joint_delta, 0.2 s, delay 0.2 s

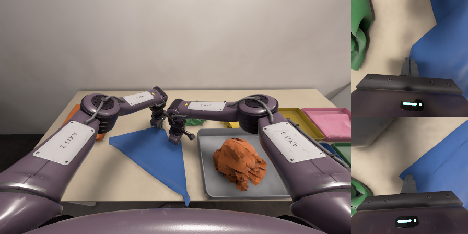R joints 79 5 -112 66 -66 -1 94, 495 -19 14, 0 0 -100, -87 50 0, 0. L joints 80 2 -122 39 -61 17 16, 604 90 14, 0 1 -100, -87 49 0, 3. Torso joints 778. Base. Head 0 50. Camera 131 -15 688, 64 1 -77, 0 -100 -1

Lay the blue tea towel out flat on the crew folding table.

R497502498500503498499500 L540563533609481466521503 B500500500
